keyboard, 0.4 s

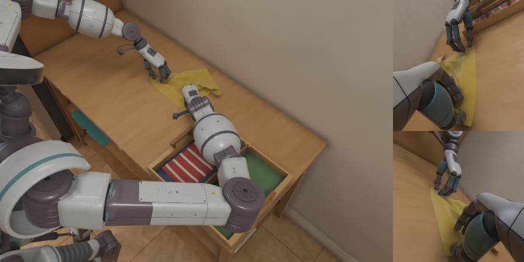R -45 1086 939, -6 95 32, -17 -33 93, 28, tips 22 34 153, 29 83 154, 6 84 155. L -200 1093 1118, 3 100 -1, -92 3 39, 20, tips 21 -38 153, 30 -79 155, 6 -78 154. Base. Camera 1114, -1 81 59, 100 1 0

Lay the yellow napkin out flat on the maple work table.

R> a29 s24 z7 thumb 0 -1 0 L> a30 f1 s23 z7 thumb 1 1 0 index -1 1 -1
